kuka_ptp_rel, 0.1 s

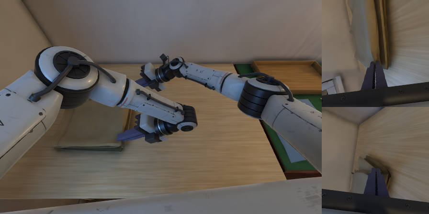R joints 65 8 -85 41 -46 43 4, 619 94 843, 16 83 -54, -1 -54 -84, 2. L joints 85 -17 -130 75 93 -109 87, 371 117 844, 8 84 -54, -5 -53 -84, 4. Torso joints 383. Base. Head -6 54. Camera 142 -7 1342, 58 -6 -81, -10 -100 0

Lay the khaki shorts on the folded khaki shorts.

R: PTP_REL {A1 -0.47, A2 -0.24, A3 0.33, A4 -0.92, A5 0.18, A6 0.35, A7 -0.95}
R: GRIP(1.0)
L: PTP_REL {A1 -1.06, A2 -0.20, A3 0.08, A4 -1.10, A5 -0.83, A6 -0.22, A7 -0.30}
L: GRIP(0.0)
SET_torso({t1 3.1})
